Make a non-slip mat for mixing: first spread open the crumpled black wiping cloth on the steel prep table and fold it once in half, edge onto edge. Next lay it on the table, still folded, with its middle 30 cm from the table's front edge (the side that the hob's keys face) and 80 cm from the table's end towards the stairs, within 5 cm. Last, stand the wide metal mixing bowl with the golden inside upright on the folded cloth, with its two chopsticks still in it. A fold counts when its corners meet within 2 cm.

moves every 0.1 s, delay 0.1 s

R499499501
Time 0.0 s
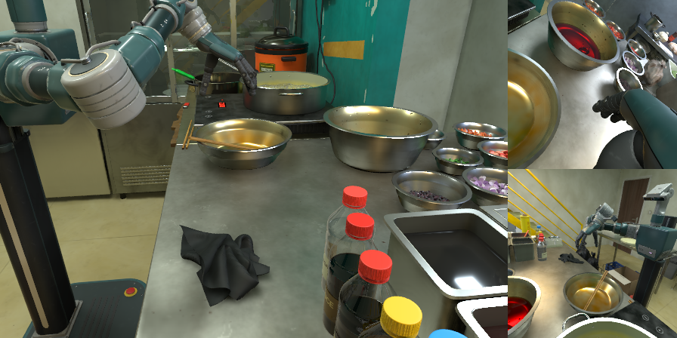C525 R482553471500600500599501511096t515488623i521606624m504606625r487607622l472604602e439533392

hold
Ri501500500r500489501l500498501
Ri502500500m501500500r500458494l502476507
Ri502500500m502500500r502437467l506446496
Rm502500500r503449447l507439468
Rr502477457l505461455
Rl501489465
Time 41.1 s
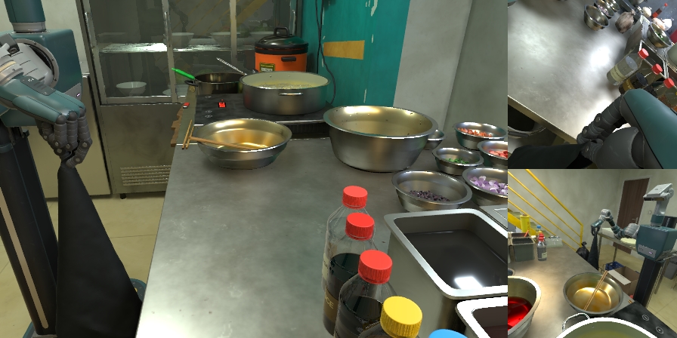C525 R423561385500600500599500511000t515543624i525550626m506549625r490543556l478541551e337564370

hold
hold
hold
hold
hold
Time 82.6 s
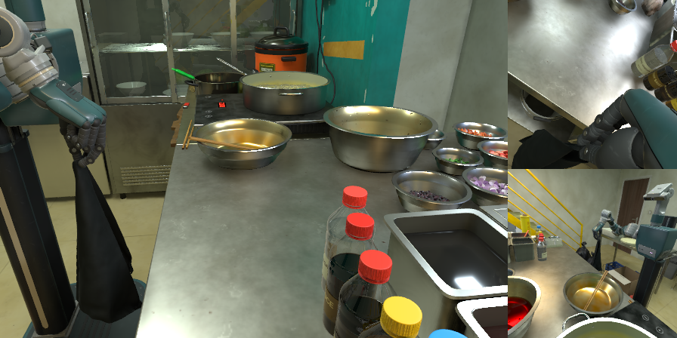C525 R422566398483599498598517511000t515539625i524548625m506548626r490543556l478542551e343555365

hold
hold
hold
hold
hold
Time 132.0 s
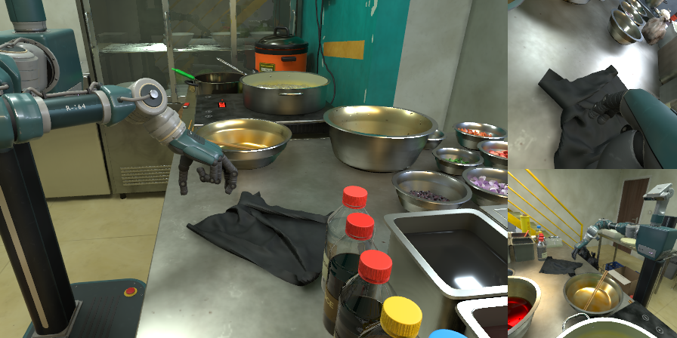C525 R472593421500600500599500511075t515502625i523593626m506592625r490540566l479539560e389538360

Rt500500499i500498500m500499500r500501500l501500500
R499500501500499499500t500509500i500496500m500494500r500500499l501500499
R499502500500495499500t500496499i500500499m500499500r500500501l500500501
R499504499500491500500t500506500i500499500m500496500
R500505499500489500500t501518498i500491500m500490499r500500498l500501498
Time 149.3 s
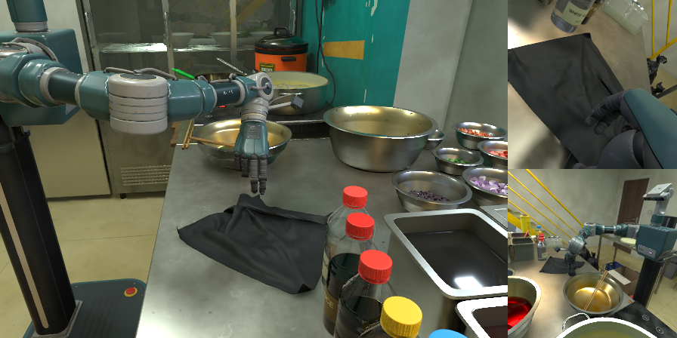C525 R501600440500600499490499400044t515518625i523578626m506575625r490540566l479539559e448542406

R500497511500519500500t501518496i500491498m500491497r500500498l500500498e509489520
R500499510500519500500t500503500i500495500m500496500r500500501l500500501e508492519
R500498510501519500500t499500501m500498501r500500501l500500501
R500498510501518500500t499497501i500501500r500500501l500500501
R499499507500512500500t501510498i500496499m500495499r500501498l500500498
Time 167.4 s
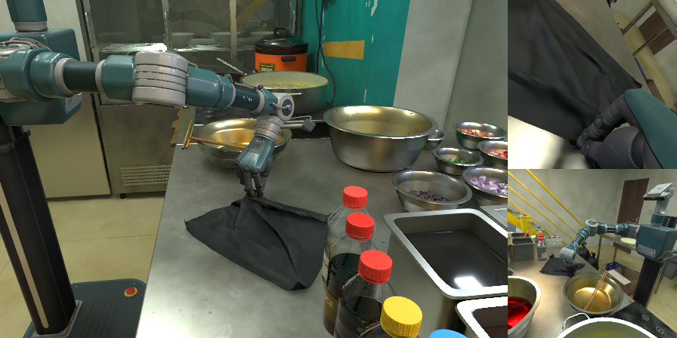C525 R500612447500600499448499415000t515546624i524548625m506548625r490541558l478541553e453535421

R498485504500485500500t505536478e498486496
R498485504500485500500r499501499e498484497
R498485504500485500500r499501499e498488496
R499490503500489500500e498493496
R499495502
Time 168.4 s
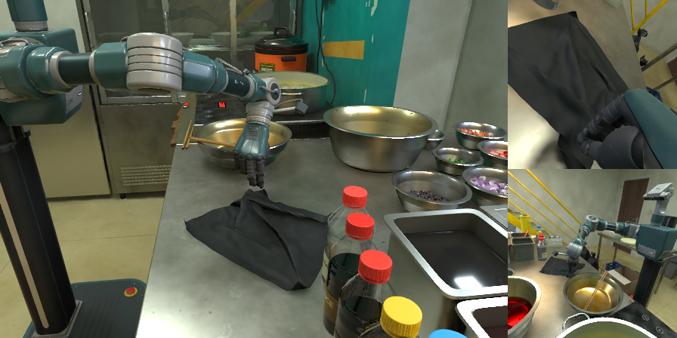C525 R500604449500600500473500404000t516544624i524551626m506549625r490541559l479540554e452529419

Rt502517492i498491496m499494496r500501497l500501498
Rt501508496i499495498m499498499
Rt500500499i499498500m500502501r500501497l500501498
Rt500499500m500502501r500500498
R498497499500494499500t500498500i500499500m500502501r500500499l500500499
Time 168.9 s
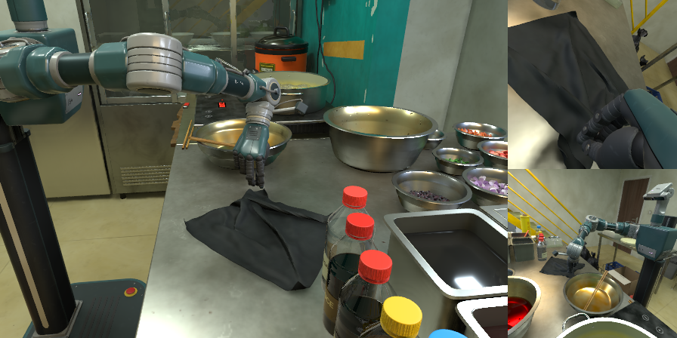C525 R500604449500600500473500404000t516546623i525552626m505549624r490542558l478541553e452529419

R498494496500486499500t500497500i500501500m500503501r500499504l500499502
R498491494500481500500t500490500i500508500m500509501r500499504l501499504
R498490494500480500500t500492500i500507500m500507501r500499508l501498506
R498491495500480500500t500493501i500508500m501507501
R497492494499480500500i500504500m501503500
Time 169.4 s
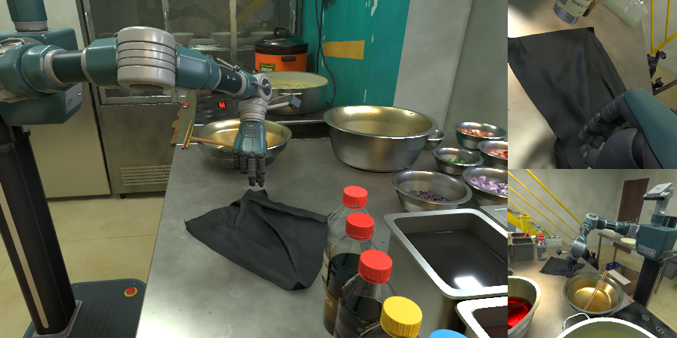C525 R499602447500600500496500400003t516537623i525556626m505556626r490541562l479540556e450525413

R497493493499480500500t500493501i499507500m501507500l500500502e491490484
R497493493500480500500t500497501i499503500m500503500e490490483
R498494493500480500500t500494500i500505500m500506500e489491482
R498495493500480500500t500499500i500502499m501502499
R498497494500480500500t500495500i500505500m501505500
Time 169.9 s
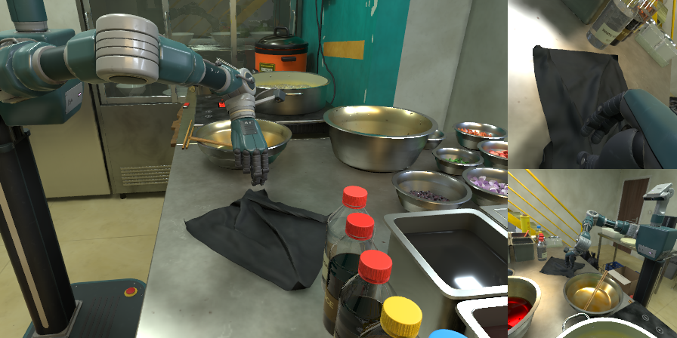C525 R499598442500600499535500406019t515530624i524564626m506564626r490541566l478539560e444520403

R497497496500480500500t500498500i500502500m500502500
R497498497500480500500t500495500i500505500m500505500
R498498497500480499500t500498500i500502500m500502500
R498499497500479499500t500495500i500505500m500505500
R498499498500479500500t500499500i500501500m500502500e487497484
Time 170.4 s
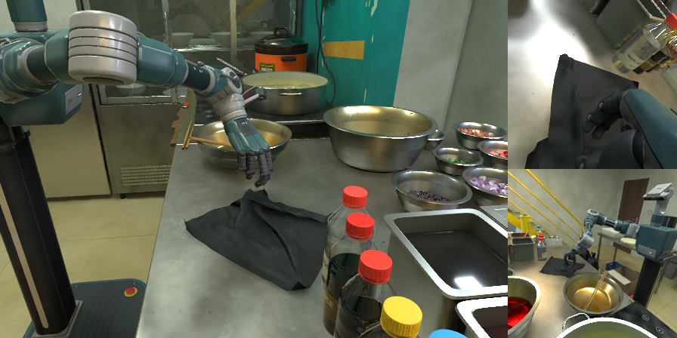C525 R498597440500600500565500424028t515525624i524569626m506569625r490541566l478539560e438520393

R498499498500480500500t500494500i500505500m500505500
R499499497500480500500t500499500i500501500m500502500
R498500497500480500500t500494500i500505500m500505500
R498499497500480500500t500499500i500501500m500501500e484512480
R498499497500480499500t500494500i500505500m500505500
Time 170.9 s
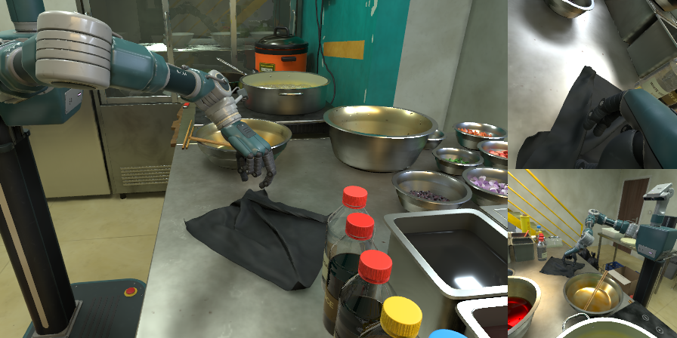C525 R498597438499600499586500450037t515521624i524573626m506574625r490541566l478539560e432519386

R498499496501480499500t500499500i500501500m500501500
R498500497501480500500t500494500i500505500m500505500
R498500497500480500500t500499500i499500500m500501500
R498500497500480500500t500494500i500505500m500505500
R498500497500480499500t501500500i500501500m500501500
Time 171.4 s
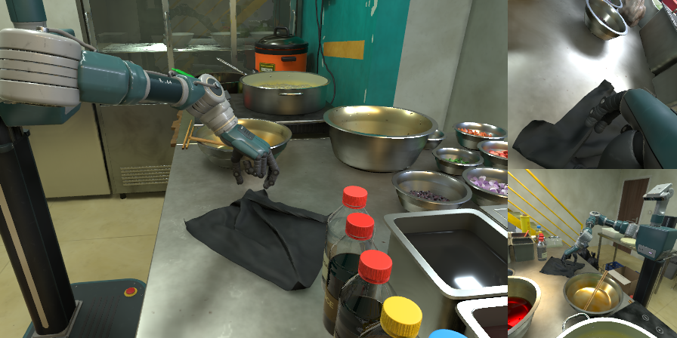C525 R497597436500600499599500483048t515515624i524578626m506579626r490541566l478539560e424524378

R498500496500480499500t500495500i500506500m500505500
R498500496500480500500t500499500i500501500m500501500
R498500497500480500500t500494500i500506500m500505500
R498500497500480500500t500490500i500510500m500509500e489507492
R499500498500486499500t500485500i500515500m500515500
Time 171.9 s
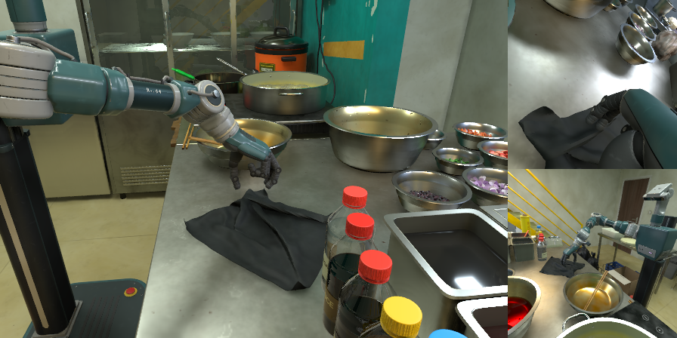C525 R497598434500600499598500519056t515511624i524583626m506583626r490541566l478539560e417526372

R499500499t500485500i500512500m500515500
R499499501500498500500i500509500
R499499501
hold
hold
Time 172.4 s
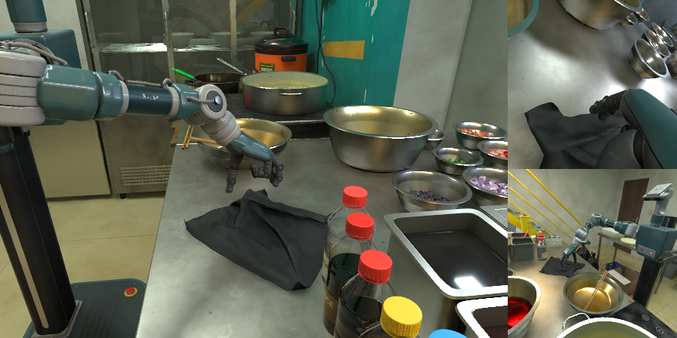C525 R497598434500600499595500532093t515493625i524601626m507601626r490541566l478539560e415527371

Rt500498499i500503498m500501499
Rt500490496i499512494m499507497r500499506l501499503
Rt499481491i498520489m499514493r498514535l500502521
Rt500476486i498528483m498523488r495552548l496528543
Rt500480486i498515488m498522486r496580533l490569533
Rt500489491i499510490r499575504l491582501
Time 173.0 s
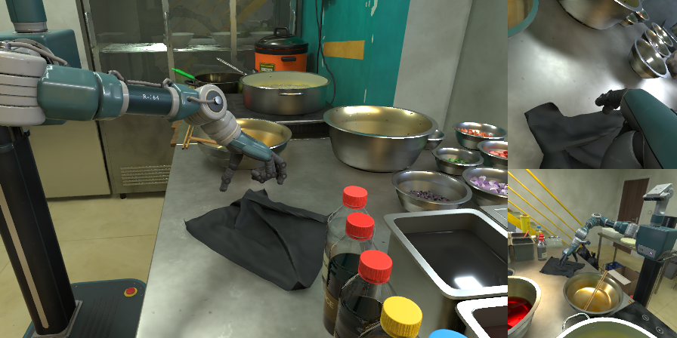C525 R497598433500600499595500532096t515475617i522620617m505615619r488554602l478542584e415527371

Rt500496495m499507494r502542490l492557481
Rt500499498r502516492l499522483
Rt500501500i500500501m500499501r501501500l502503497
R499500501499500499500i500500501m500500501
R498502501498500499500t500508505i500495503m500497501r500496504l502497503
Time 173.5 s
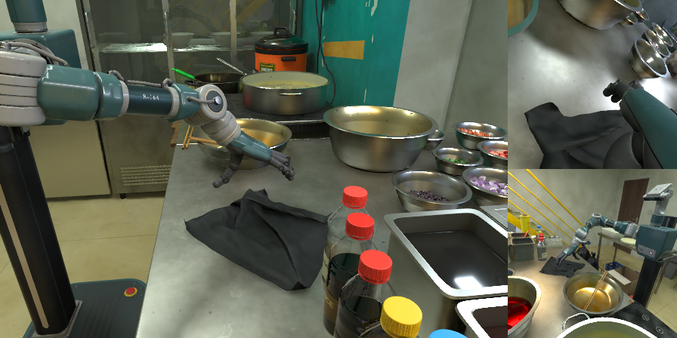C525 R497598433500600499595500532096t515464607i521629607m504630608r488629606l469623586e415527371

R498503502496500499500t500503503i500496503m500497503r500498502l501497503
R499503502496500499500t500504504i500494505m500494505r500496504l501496504
R499502502496500499500t500507506i500492507m500490508r500495504
R498502501496500499500i500498501m500499500r500497503
R498502502496500498500t500497498i500499500m500500501r500499501l500501500
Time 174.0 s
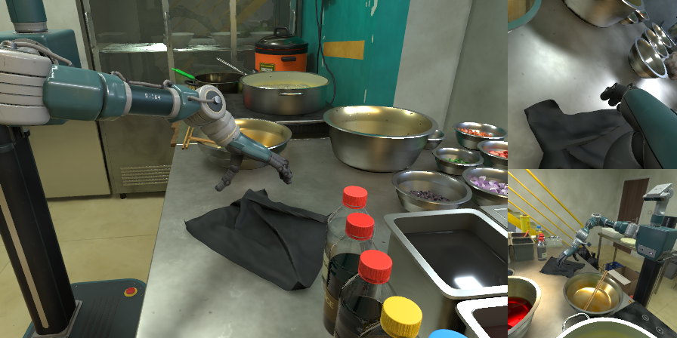C525 R497599433502600494595500532096t515471613i521622613m504623614r488623612l471618591e416527372

R498503502496500498500t500499499i500496503m500497503r500495504l500497503
R499503501496500499500t500504502i500490507m500489508r500489507l501491508
R499503501496500499500t500510506i500490507m500487508r500493504l500489509
R499503502496500498500i500488507m500487507r500493504l500490507
R498503502496500498500t500506504i500494504m500495503r500494503
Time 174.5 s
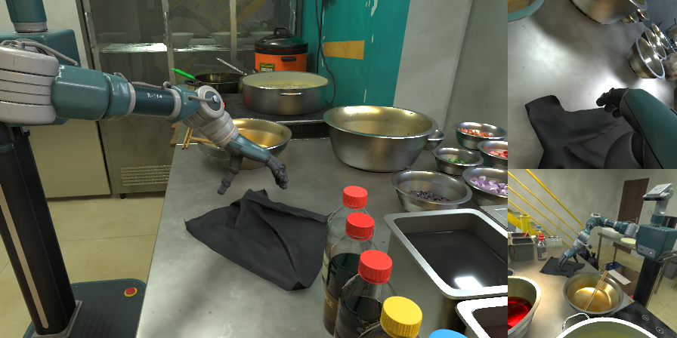C525 R497601433504599487595500532096t515477617i521613620m504614621r488613618l472610598e418527373

R498501501497500499500t500506504i500495503m500496502
R499500501t500507504i500497501m500498501r500496502
Rt500505502i500495502m500496501
Rt501498498i500501500m500500501l500501499
Rt501502500m500499500r500498500l500499501
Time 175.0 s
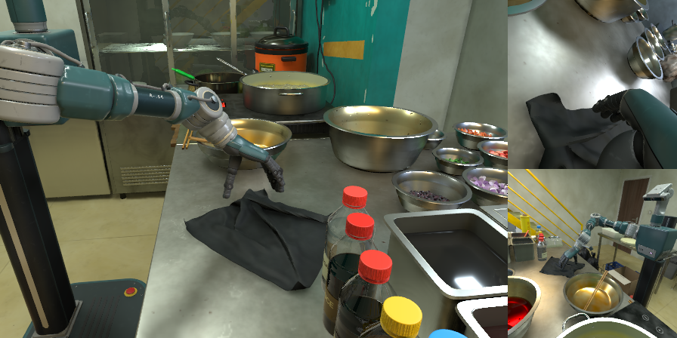C525 R497602434506598483595500532096t515487623i521604625m504605625r488607622l472604602e419527374

R499503501498500499500t500500501i500499501r499500500l500501500
R499507502495499497500i500497501m500497500r500497500l500499501
R498510504493499496500t500502501i500496501m500497500r500497500l500497502
R498510504492499495500t500505502m500497500r500496500
R498512503494499496500m500500499
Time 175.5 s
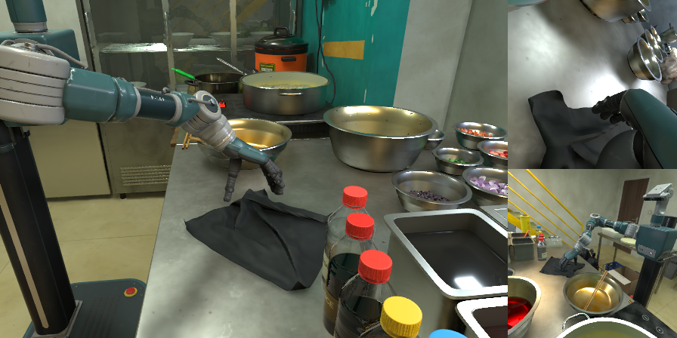C525 R497604434509597478595499532096t515487623i521602625m504603626r488603622l472603603e421528375

R499513502496499497500t500512503i500494501m500498500
R499515501t500501500i500501500m500499500
R499515501t500498499m500501500r500502500l500501500
R499512501t500494499i500505499
R498506501t500497500i500501500m500501500r500501500
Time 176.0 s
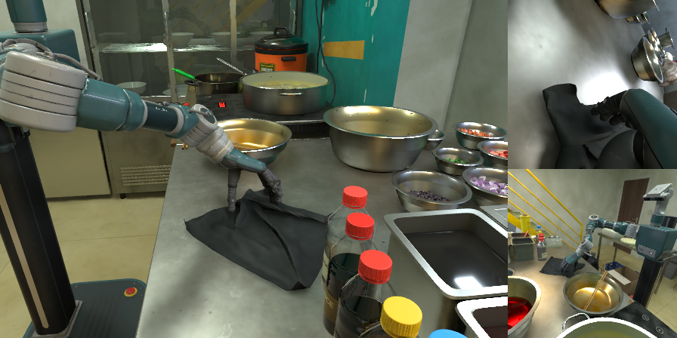C525 R497611434513595472594497534092t515494625i521601626m504601625r488602622l472601604e424531377

Rt501496499i500503499m500503500r500503500l500504498
R497503499t503499500i500501500m500501500r500501500l500502499
R498503499500501500500t504494498i500505498m500505499r500505499l500505497
R497503499t505496499i500502499m500502500r500502500l500502499
R497503499t505493497i500507497m500506498r500506498l500504497
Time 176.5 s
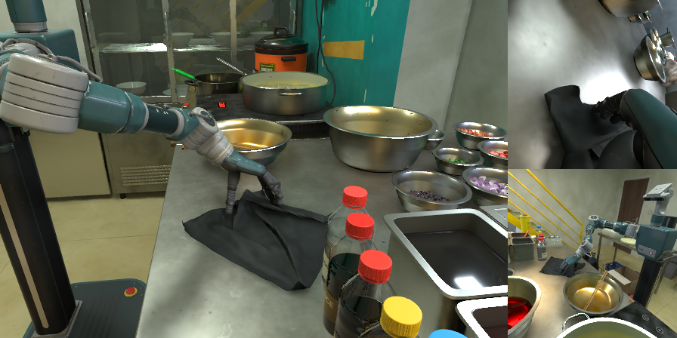C525 R497612434513595472594498533096t512487623i521604625m504605625r487605622l472603603e424532377

R497504498500500500500t505497498i500506497m500501500r500501500l500501499
Rt504495496i501510494m500505497r500505497l500506496
R497504499t503498498i501508495m500499500r500499500l499503498
Rt502497498i501507494m500504498r500503498l500504497
R497502499t501497500i500496501m500499500l500503498
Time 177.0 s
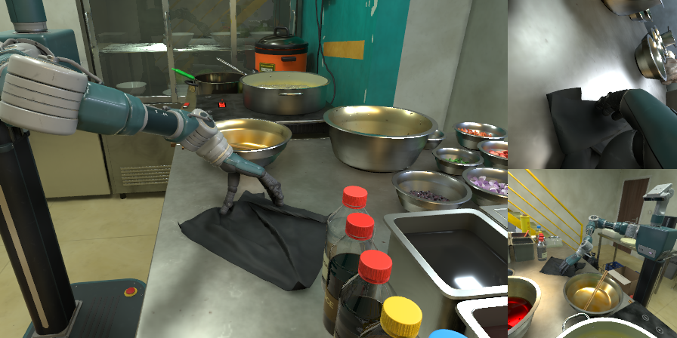C525 R496613434512595471594498533096t516477617i521613620m504609623r487610620l472607600e424532377

R497503499t500502500i500488506m500497501r500497501l500498501
Rt497512504i499482508m500492502r500492503l500494504
R497503499500500500500t498512505i500489505m500496501r500495501l500496503
R497505498t500505503i501498501m500503499r500502499l500502499
R497507498t502494497i502513493m500514494r500510495l500510493
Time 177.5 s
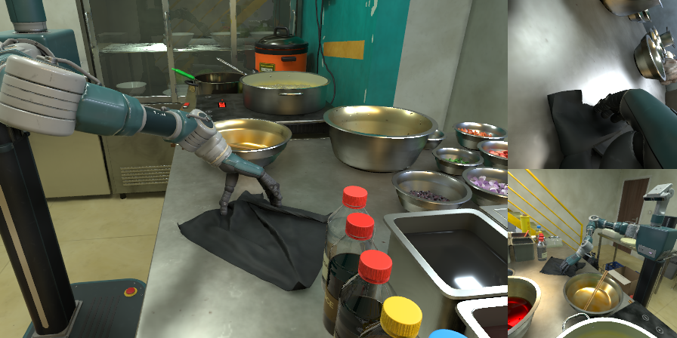C525 R496613434513595472594497533096t512483620i520605624m504605624r487606621l472605602e423533376

R497508498t503490495m500512495l500508494e502499502
R497508498t505497499i502508496m500505498r500506497e501499501
R497506499t506498499i501504497m500502499r500504498l500503498e500500500
R496506499t506495496i501508493m500506495r500508494l499507494e498504498
R497507498500500500500t506491492i501509492r500504498l499504496
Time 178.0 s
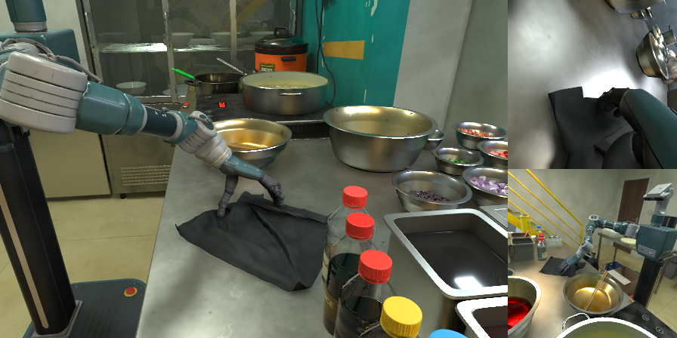C525 R495614433512595471594499533096t511475616i521618617m504617619r487617616l472614595e424532377

R497506498t507494495m500505496r500506496l499505496
R498504498t506494492i500510491m500508494r500508493l499504495e497508498
R497503499t504495492i500509491m500508494r500509492l498508491
R498502500i500505496m500506495
Ri500499501
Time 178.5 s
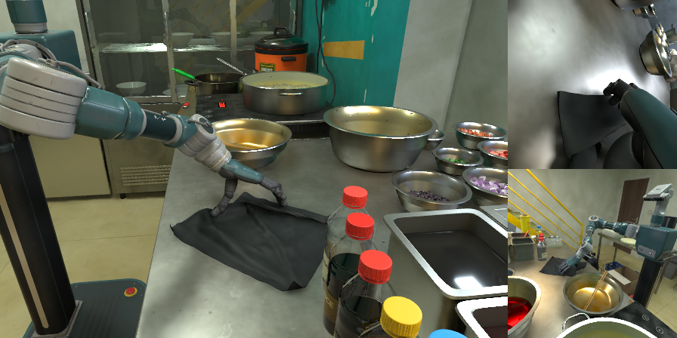C525 R494616432511595471594500533096t516464605i522632604m504628611r487628607l470621588e423534376

Ri499496504
hold
R499494500
R499486501t503497496
R499479502t502497497
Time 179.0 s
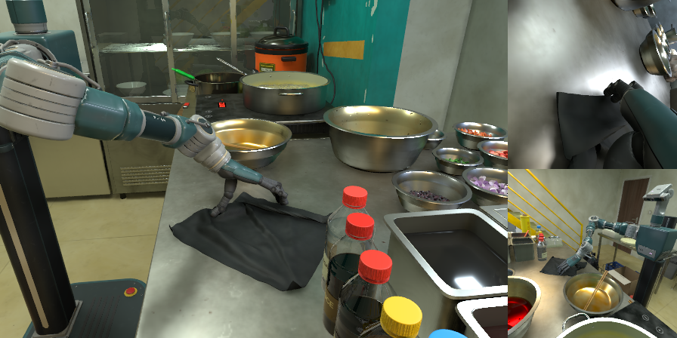C525 R494615432511595471594499533096t516464606i521630607m504630608r487630605l469625584e422533376

R499478503t500500501i500499501m500498501r500499501l501499501
R499483502500498501500t499503504m500499500r500494505l502496505
R500490502502494502500t499508506i500496503m500497501
R500495501503491502500t499503503i500497503m500497503r500498502l500499501
R499496501503491502500t499504504i500495505m500495505r500495504l501496504
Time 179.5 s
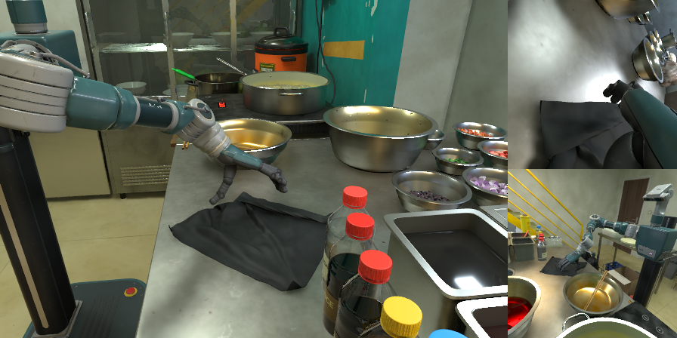C525 R495607433511596473592500538096t516468610i521627609m504628609r487625609l471621588e419531374

R499496501503491503500t499507506i500491507m500491508l501495505
R499496502503491503500t500509507i500488509m500488509r500494505l501494506
R500497502503491503500t500509505i500488508m500488508r500491506l500494505
R500496502503491502500t500506503i500490506m500495503r500494504l500494504
R500496501503490502500t500504502i500492505m500495503r500491506l500493505
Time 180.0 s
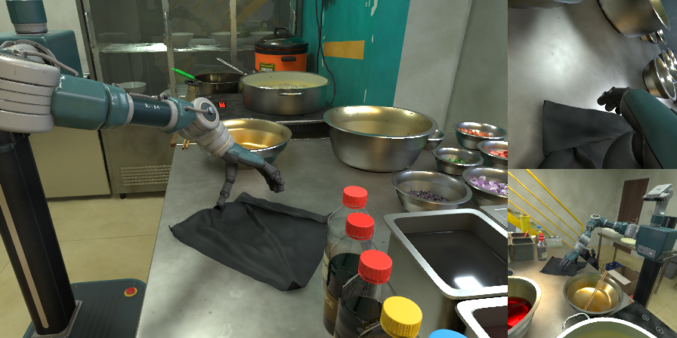C525 R494606434510597479586502552096t515477617i521615619m504615620r487619615l472613596e417530372

R499496502503490502500t500505503m500494503r500494503l500495504
R500496502503491503500t500506504i500495503m500489504r500490504l500495504
R500497502503491503500t500507504i500493503m500489503l500495503
R500497502503491503500t500509504i500489502m500490502r500490501l500493504
R499497502503491503500t500512502i500494501m500494500l500492504
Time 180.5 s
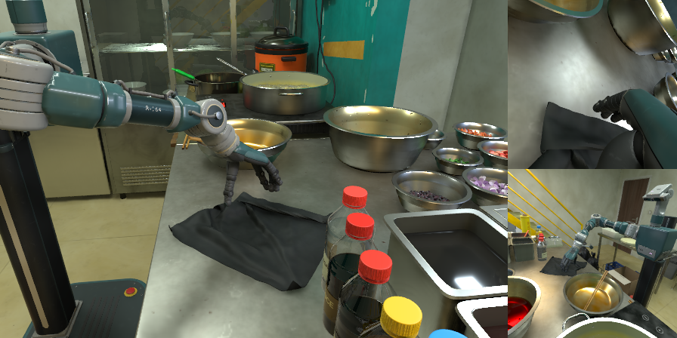C525 R495605434508599486576503565096t515486622i521605625m504603625r487605621l472604602e416529372

R499496502503491502500t500511502i500493500m500496500r500490500l500495503
R499497502503491502500t500512501m500495500
R499497502503491503500t500508500i500491500m500490500r500490500l501495502
R500497502503491503500i501491500m500489500r500494500l501491503
R500496503503491503500t500503499i501490500m500489500r500495500l500491503
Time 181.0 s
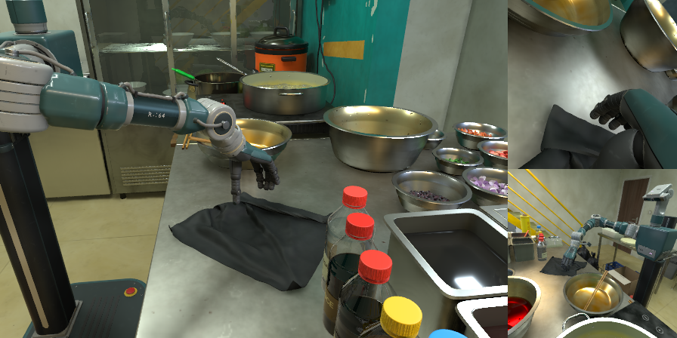C525 R495603435505600493564502577074t515503626i520592626m504593626r487592621l472596607e416530372

R499497502503491503500t500508500i500492500m500495500r500494500l500491501
R500496503503490503500t500510500i500491500m500495500r500489500
R499497502503490502500t500509500i500496500m500495500r500495500l500496500
R499497502502493502500t500507500i500496500m500495500r500495500l500495500
R499499501t500503500m500496500r500497500
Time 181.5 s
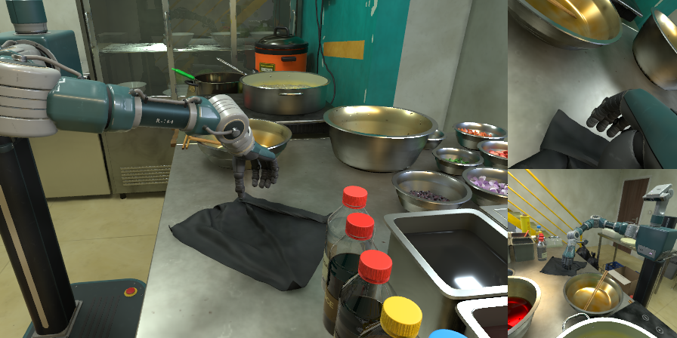C525 R495602436501600499550500587052t515513625i521578626m504581626r487580621l473583609e418532373

Rt500500499m500499499l500497500
Rt501508498i500495499m500496499
Rt500501500i500500499m500499500
R498509501501500499500i500501500e502501501
R498522501
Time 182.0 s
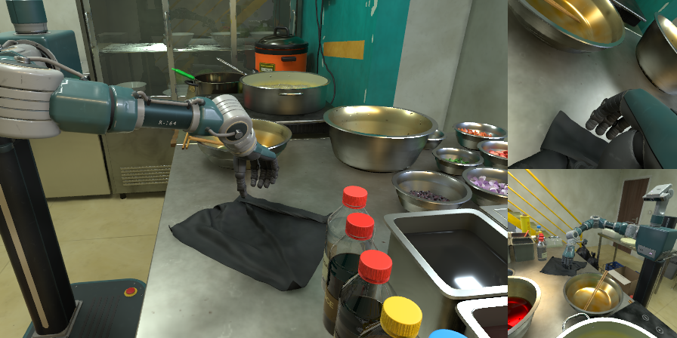C525 R495602436500600500548500588041t515519624i521575625m504576625r487577621l472579609e419532373

R498528501501500499500t500499500
R499524501501500499500t500499500i500501500m500501500l500501500
R499514502t500498500i500502500m500503500r500502500l500503500
Rt500499500i500501500m500501500r500501500l500501500
R499502502t500495500i500504500m500504500r500505500l500504500
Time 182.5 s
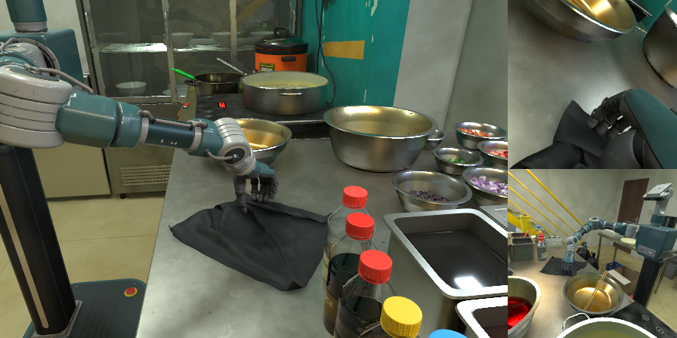C525 R495612437501600502548498588046t515516625i521577626m504577625r487578621l472580609e420535374

R500502503t500498500i500501500m500501500r500501500l500501500
R500502503t500492500i500506500m500506500r500506500l501504500
R499502502t500497500i500501500m500501500r500501500l500501500
R499502502t500492500i500506500m500506500r500505500l500506500
R499502502t500495500i500501500m500501500r500501500l500503500
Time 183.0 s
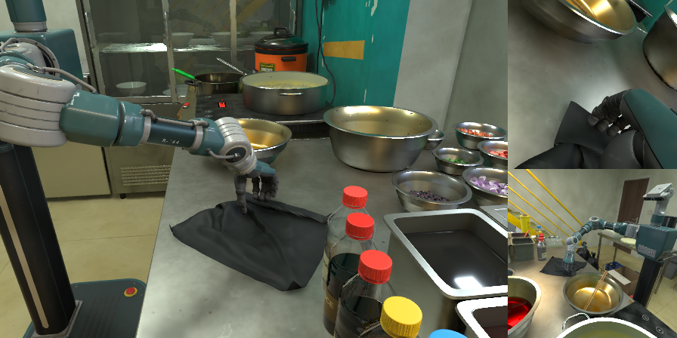C525 R496612438501600502547498588056t515511624i521582626m504582625r487583622l473584609e421535374

R499502502t501490500i500507500m500506500r500506500l500505499
R499502502t501494500i500502500m500501500r500501500l500501499
R499502502499500500500t501489499i500507500m500506500r500506500l500504499
R499502502t501493499i500502500m500503500r500503500l501500500
R499502502500500500500t501489499i500507500m500508500r500508500l501504499
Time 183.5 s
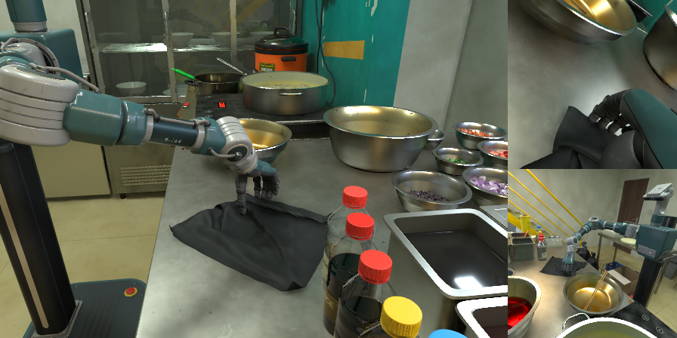C525 R496612439501600501548499588070t515503624i521587626m504587625r487587622l472590609e422535375

R499501502t500495500i500503500m500504500r500503500l500503499
R499501502t500491499i500508500m500510500r500507500l499508497
R499501503t500496500i500503500m500506500r500503500l499504498
R499501503t500493499i500506500m500511500r500507500l500506497
R500501502t500498500i500503500m500507500r500503500l500503499
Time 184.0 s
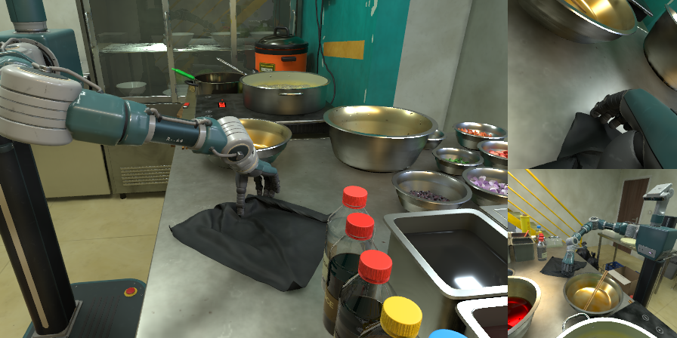C525 R496613439501600501548499588092t515490623i521597626m504597625r487596622l472597606e422535376

R500501502t500496498i500506499m500510499r500506500l500505498
R499501502t500496498i500506499m500509499r500506500l500504498
R499501503m500508499r500506500
R499501503t500496499i500504499m501506499r500505499l500504498
R500501503t500496499i500504498m501505498r500504499l500503498
